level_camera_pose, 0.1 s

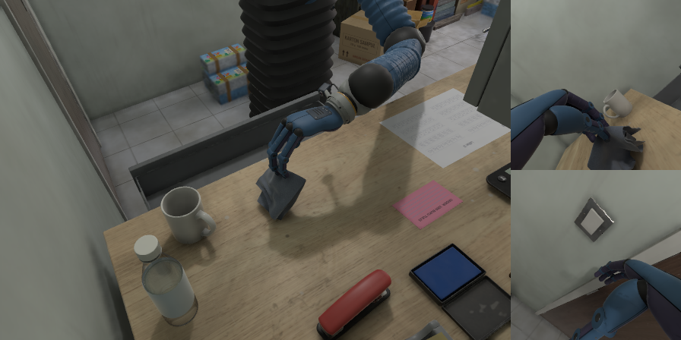R -611 261 1112, 0 100 0, -87 0 -49, 116, tips 15 -27 139, 23 111 142, 6 111 142, -11 112 137. L 4 517 523, -49 83 -27, 73 56 40, 0, tips 14 -32 144, 23 -46 143, 6 -46 143, -10 -42 138. Camera 777, -6 71 71, 100 9 0
R347565528500600500413500451116t500500500i500500500m500500500r500500500 L501629381451583473573556540000t500500500i500500500m500500500r500500500

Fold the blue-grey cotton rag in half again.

L506631383450582473572557540000t501486499i498509496m500504498
